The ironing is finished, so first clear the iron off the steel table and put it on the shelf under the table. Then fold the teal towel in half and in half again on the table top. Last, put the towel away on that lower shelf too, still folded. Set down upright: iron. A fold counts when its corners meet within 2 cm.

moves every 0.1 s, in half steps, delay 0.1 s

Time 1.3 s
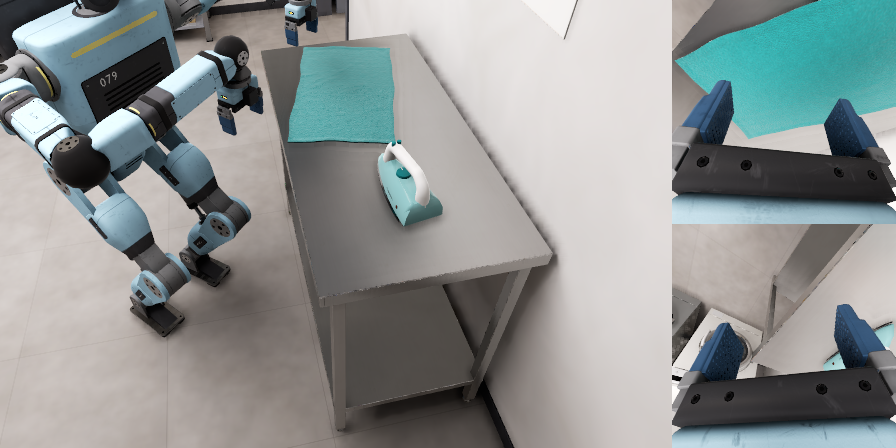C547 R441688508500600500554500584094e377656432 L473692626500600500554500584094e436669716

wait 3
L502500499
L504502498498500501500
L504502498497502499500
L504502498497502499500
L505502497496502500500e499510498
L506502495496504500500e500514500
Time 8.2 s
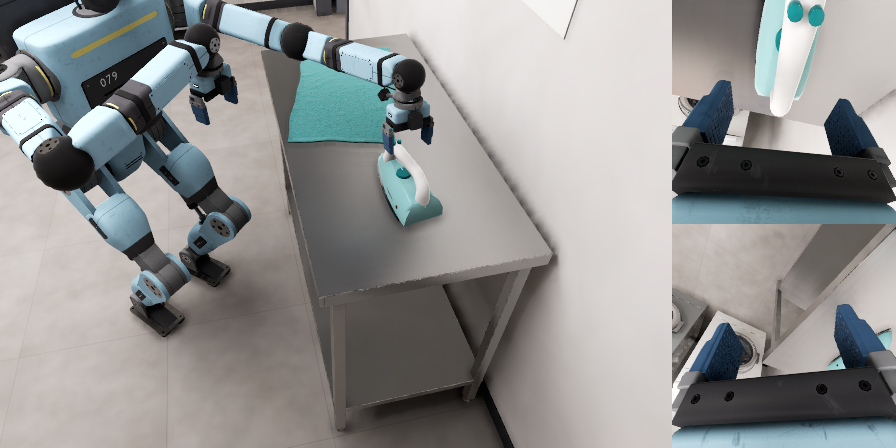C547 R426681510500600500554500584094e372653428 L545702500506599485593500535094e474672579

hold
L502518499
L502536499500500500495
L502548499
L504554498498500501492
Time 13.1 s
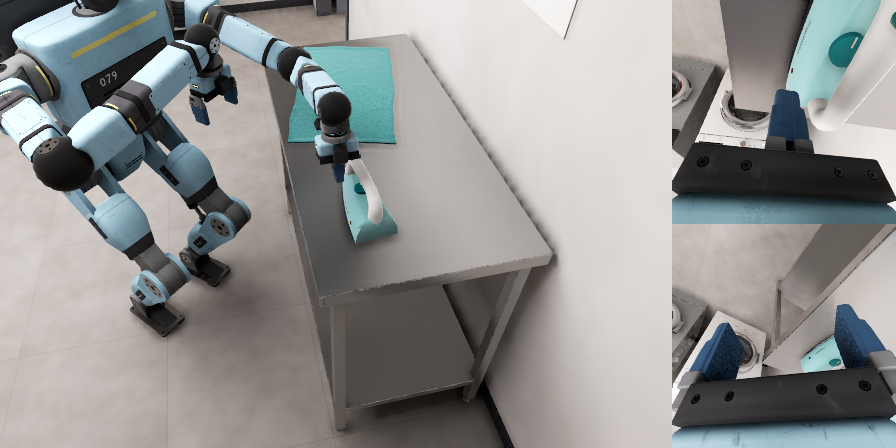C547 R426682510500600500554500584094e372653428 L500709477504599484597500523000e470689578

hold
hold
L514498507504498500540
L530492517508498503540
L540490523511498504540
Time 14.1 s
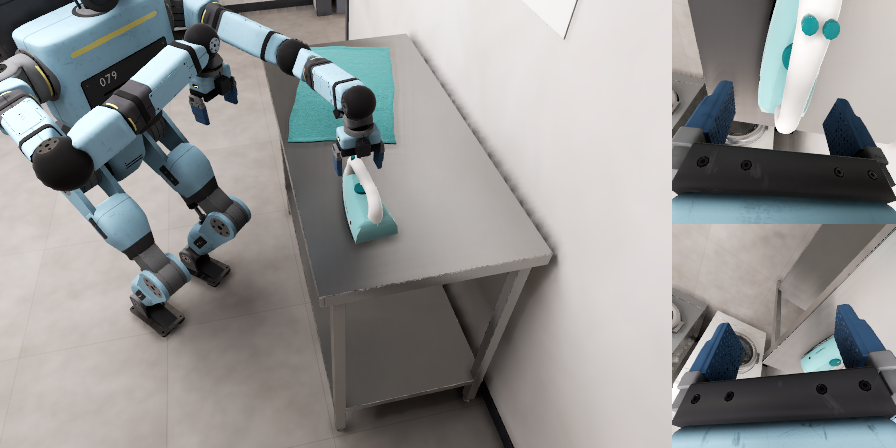C547 R426681510500600500554500584094e372653428 L514707485501600497596500527091e470681575

L517550508504498500500
L505558502502498499494
L500550500
L500538500
L500518500
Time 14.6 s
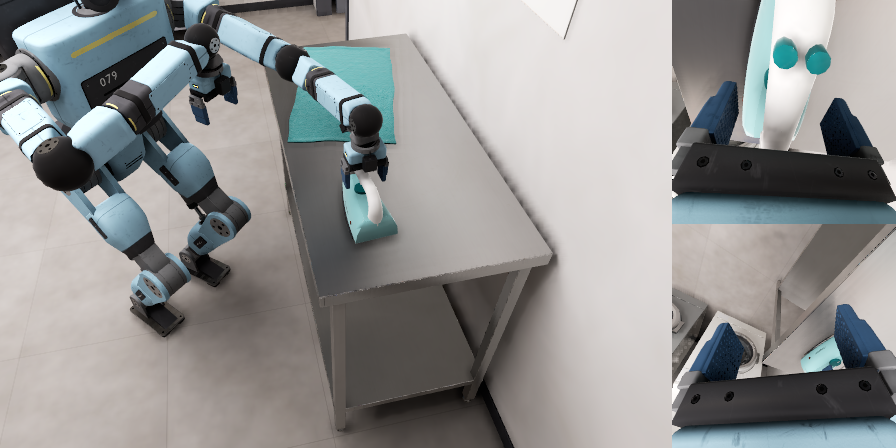C547 R426681510500600500554500584094e372653428 L517720487500600500596500528085e469685574

L498506501
hold
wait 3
L502500499
L504502500
hold
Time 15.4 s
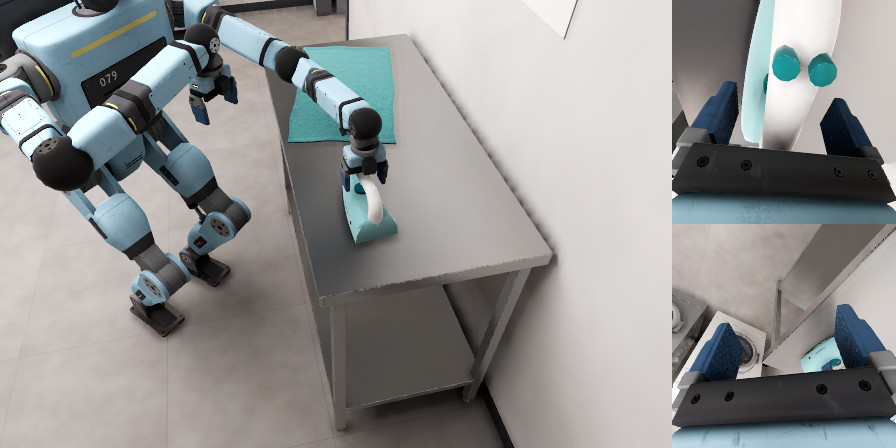C547 R426681510500600500554500584094e372653428 L517722487500600500596500528085e469686574

L500502500
hold
hold
L500500500500500500460
L500500500500500500460
L500500500500500500460
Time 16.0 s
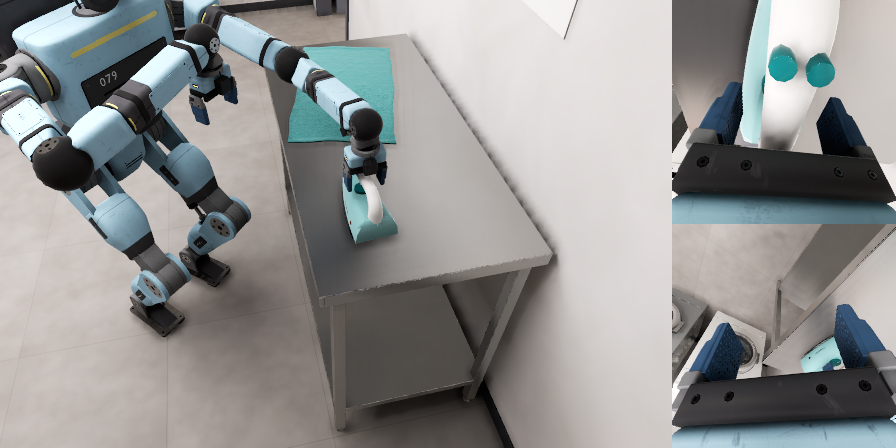C547 R426681510500600500554500584094e372653428 L517722487500600500596500528076e468687574

L500500500500500500460
L500500500500500500463
hold
L502496499
L502484499
L500470500
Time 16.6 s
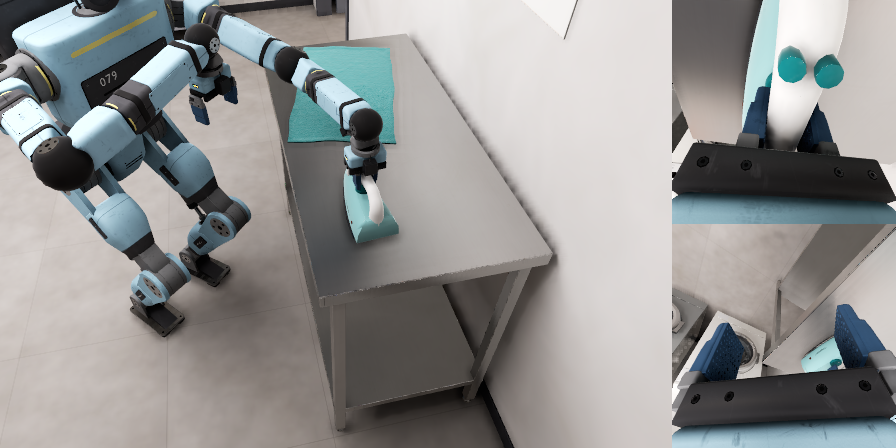C547 R426681510500600500554500584094e372653428 L517722487500600500596500528029e468686574

L500450500
L498440501
L496436500
L497450499
L500472500
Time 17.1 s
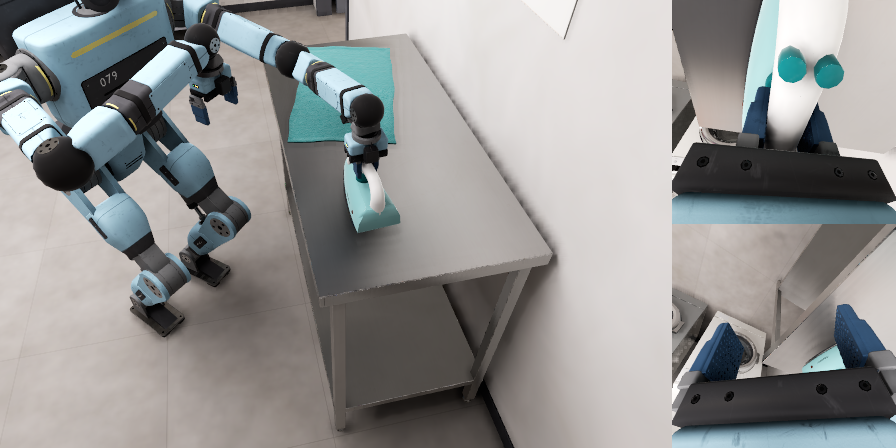C547 R426681510500600500554500584094e372653428 L517712487500600500596500528029e469682573

L498486501e503490501
Le503492501
hold
hold
hold
hold
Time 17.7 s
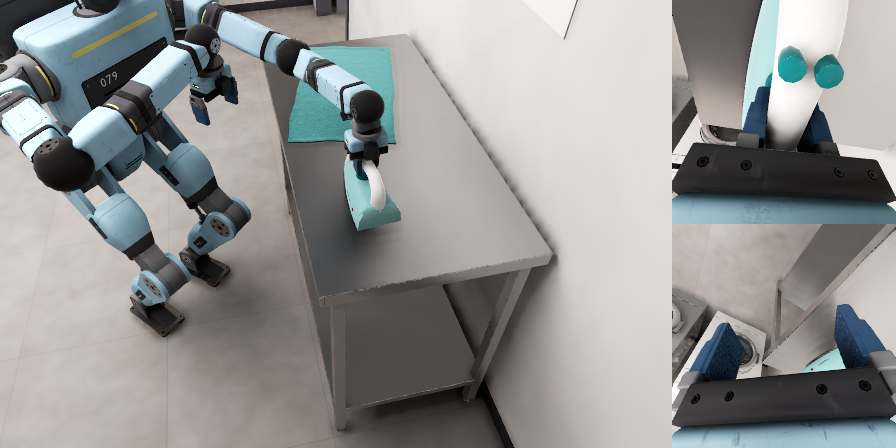C547 R426682510500600500554500584094e372653428 L517710487500600500596500528029e470680573

hold
L496488502
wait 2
L472490493503504501500
L447490481503506501500
L426490471500508500500
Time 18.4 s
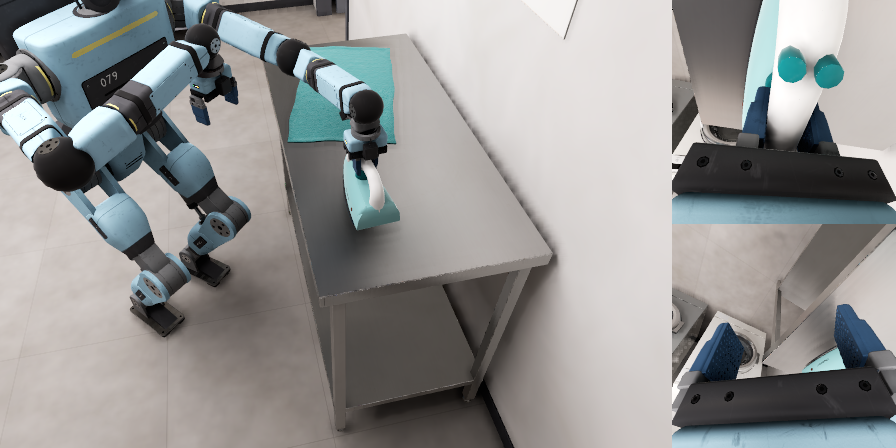C547 R426682510500600500554500584094e372653428 L515710486500600500596500527029e470681573

L418488466499510498500
L410490465500512500500e488514488
L407492462501512502500e483512482
L407490462500510500500e481512478
L404490461500510500500e480508476
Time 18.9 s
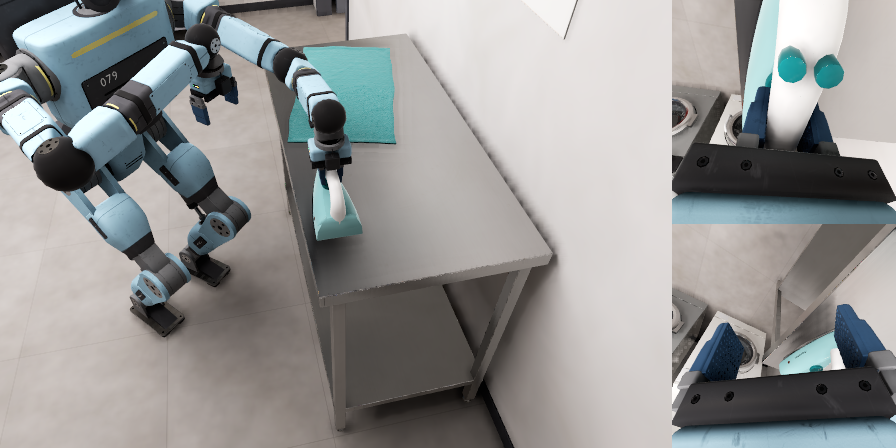C547 R426682510500600500554500584094e372653428 L493709477500600500598500518029e466686570

L407492462500512500500e477506471
L408496464500512500500e474510468
L411510467500508500500e473516471
L417530469502506499500e469522472
L430552473502502499500e469532481
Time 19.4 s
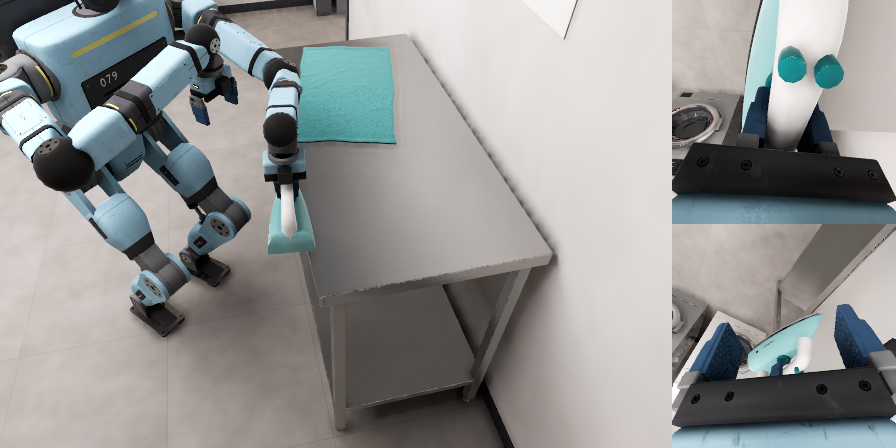C547 R426682510500600500554500584094e372653428 L467711466500600500600500508029e460690563

L444566480e472538487
L459578488501496502500e476542496
L468582493501494502500e478542499
L473584495503492501500e476538496
L472586493502494499500e474538497
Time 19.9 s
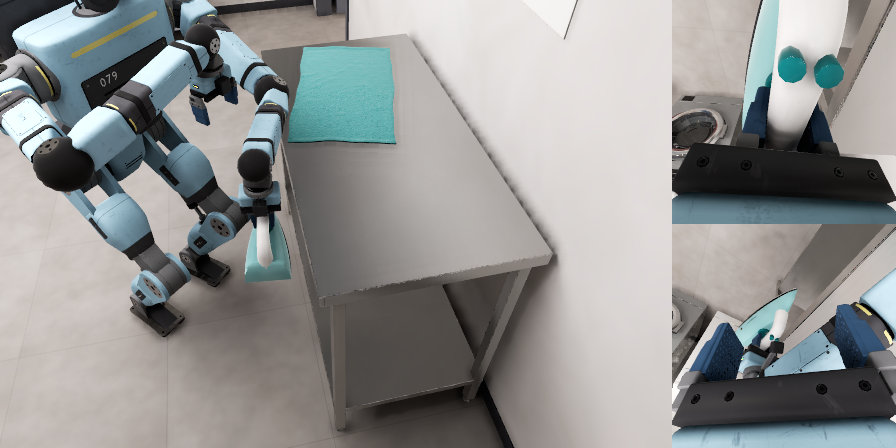C547 R426682510500600500554500584094e372653428 L453733461500600499599500510029e452702560

L471586494502494499500e471538496
L471584496503494501500e471534494
L473584495501492502500e468532493
L472584493501492502500e466530489
L472580493503494501500e464526488
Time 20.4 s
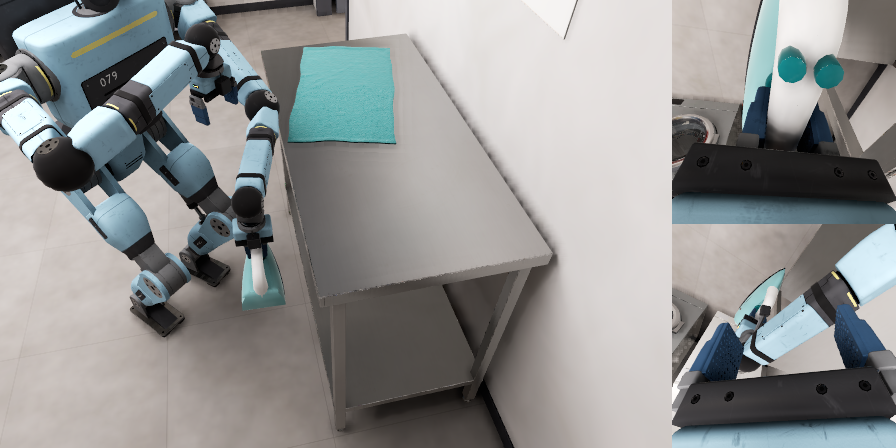C547 R426681510500600500554500584094e372653428 L445759459500600500599500517029e444713559

L475572494502494499500e465522486
L478560495e470516488
L484544499503496501500e475510490
L491520500e485504492
Le496498497
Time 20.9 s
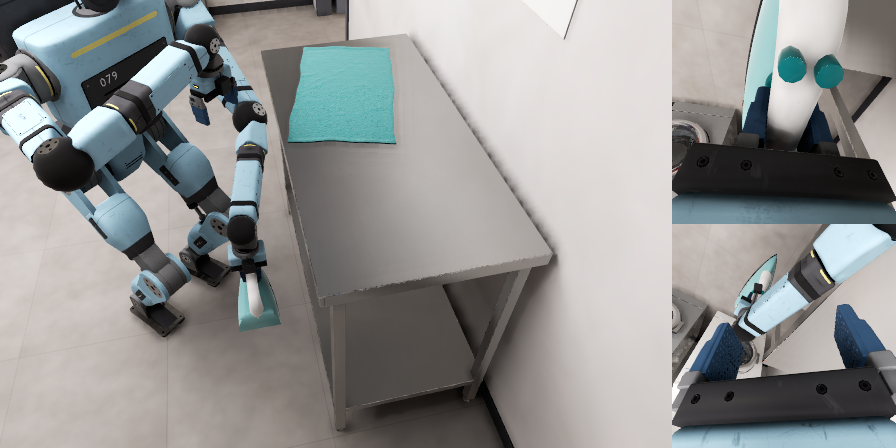C547 R426682510500600500554500584094e372653428 L439781457500600500598500522029e435720556

hold
L498490501
hold
R498504501 L500496500500500500500
R498512501e500512500 L500504500e507508501
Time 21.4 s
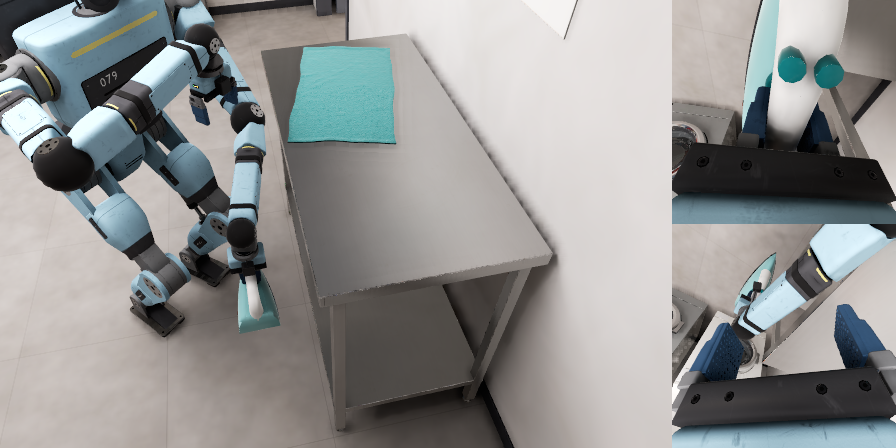C547 R426682510500600500554500584094e372653428 L439782457499600501597500522029e434720555

R499520503e500522500 L498512501e508518503
R501526502e500528500 L500518500e505528502
R498532501e500534500 L500524500e503532501
R498540501e500542500 L498532501e501540502
R498548501e500548500 L498540501e500542500
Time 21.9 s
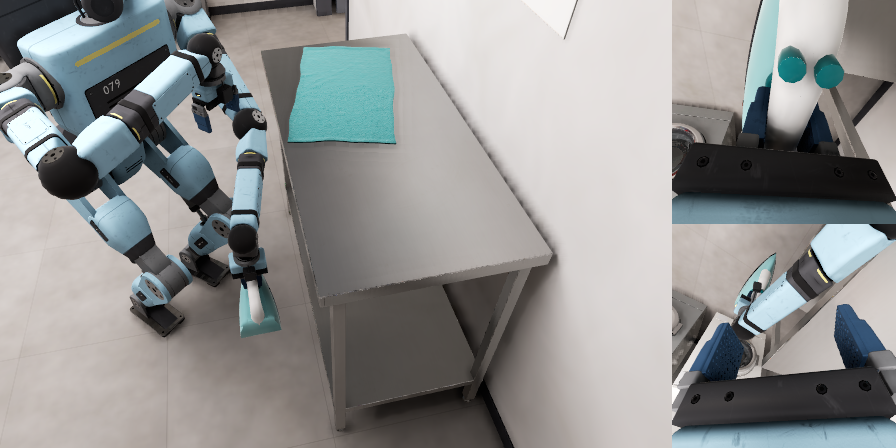C547 R426688510500600500554500584094e372659428 L439788457500600501597500522029e434726555

R498554501e500550500 L500546500e497544499
R498550501e500548500 L500542500e499542498
R499544503e500546500 L498536501e500542500
R499540503e500542500 L500532500e503540501
R499540503e500542500 L500532500e503540501
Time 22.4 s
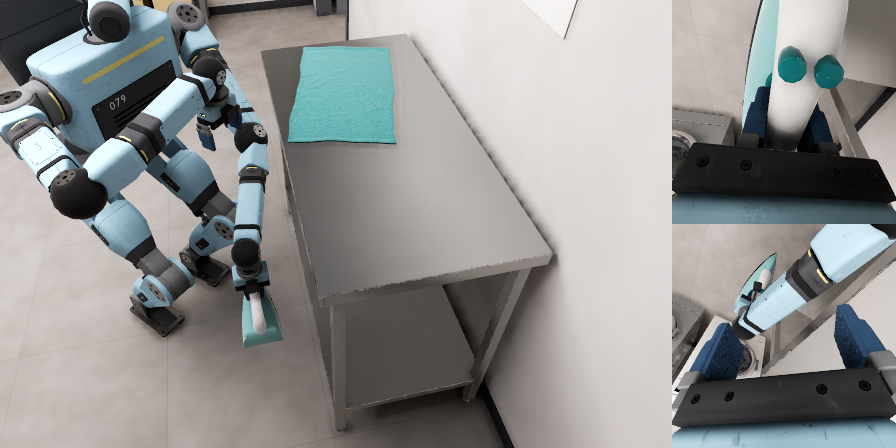C547 R426702510500600500554500584094e372673427 L439802457500600501597500522029e434739555

R498542501e500542500 L500532500e503540501
R498542501e500542500 L498534501e503540501
R498542501e500544500 L498534501e503540501
R498540501e500542500 L500532500e503540501
R498540501e500542500 L500532500e503540501
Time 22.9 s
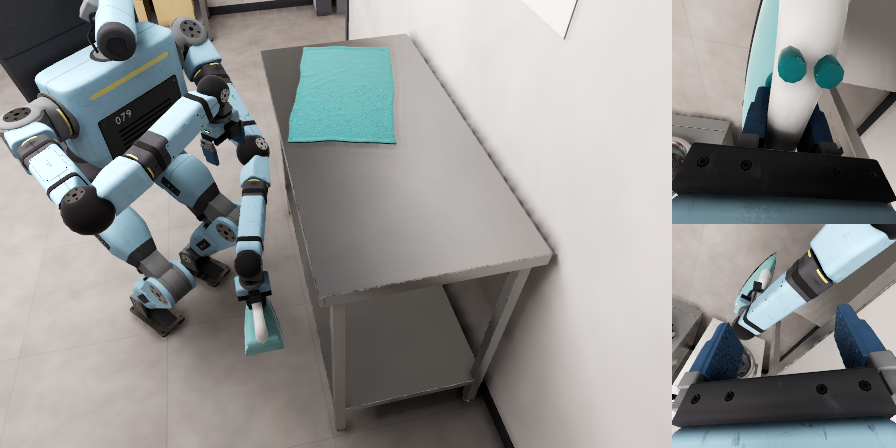C547 R426714510500600500554500584094e372685427 L439814457499600501597500522029e434751555

R499542503e500542500 L500534500e503542501
R499542503e500544500 L500534500e503542501
R500542500e500544500 L500534500e503542501
R500542500e500544500 L498534501e503542501
R498542501e500542500 L498534501e503540501
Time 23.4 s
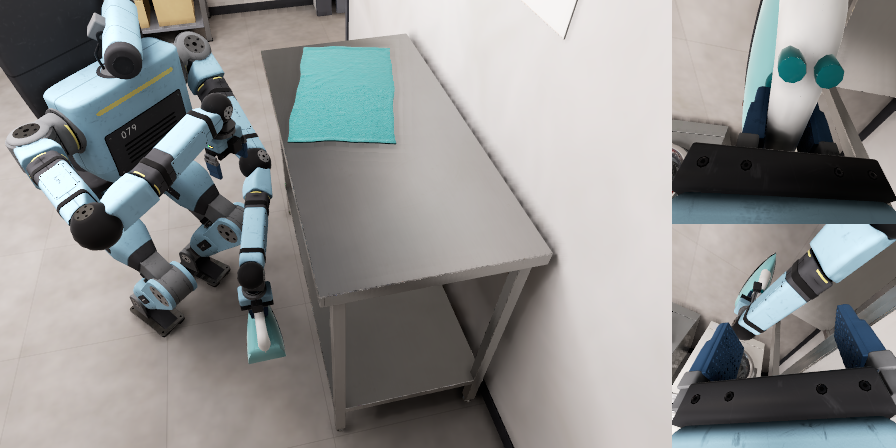C547 R426727510500600500554500584094e372697427 L439826457500600501597500522029e434763555

R499540503e500542500 L500534500e503540501
R498542501e500544500 L500534500e502540499
R498542501e500544500 L500534500e500540500
R498540501e500540500 L500530500e503538501
R499540503e500540500 L500532500e503540501
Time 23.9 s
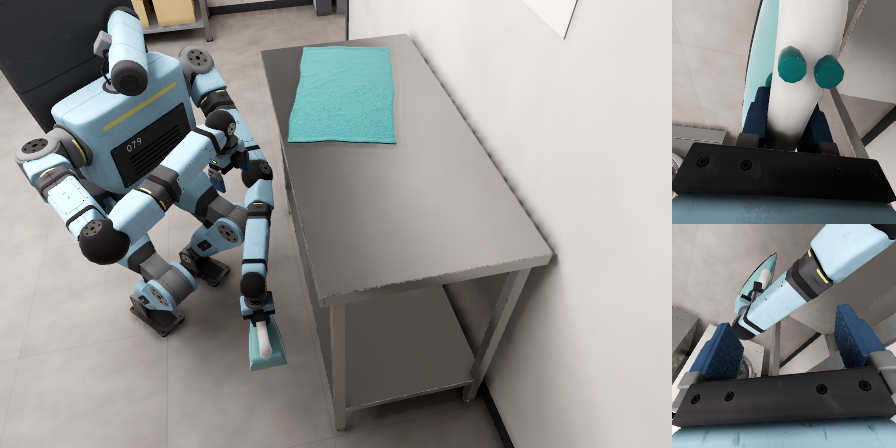C547 R426737510500600500554500584094e372709427 L439837457500600501597500522029e434775555

R499542503e500544500 L500534500e503542501
R500542500e500544500 L498534501e503542501
R500538500e500542500 L500530500e503540501
R498534501e500538500 L500526500e505538502
R498526501e500532500 L499520498e507534501
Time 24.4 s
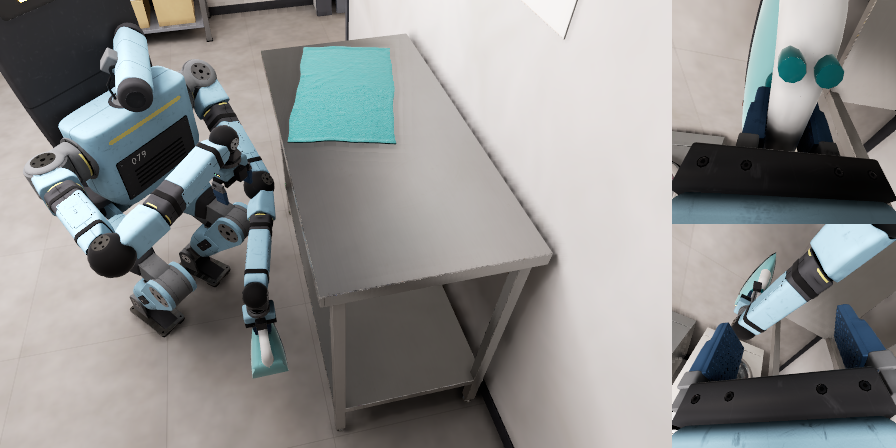C547 R426750510500600500554500584094e372721427 L439850457499600501597500522029e434787555

R498518501e500522500 L499510498e500524500
R499510503e500512500 L500500500e500510500
hold
hold
hold
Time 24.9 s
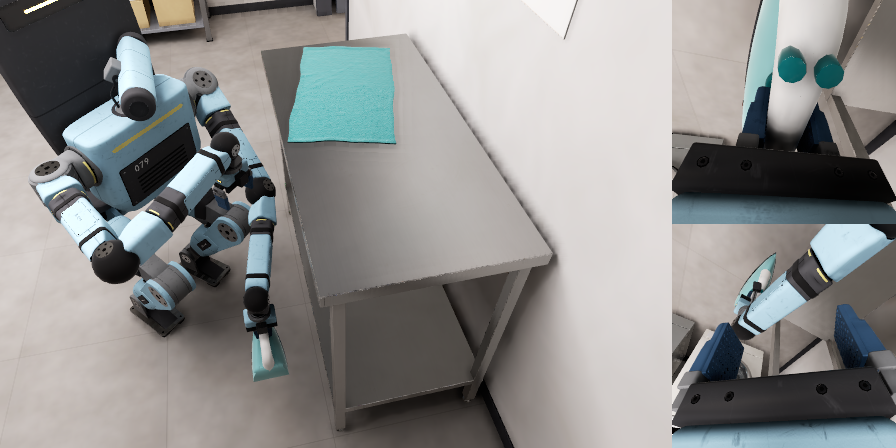C547 R426755510500600500554500584094e372726428 L439855457499600501597500522029e434793556

L518502516
L541512531
L562520546500498500500
L566522551
L571524557502498499500e538510548
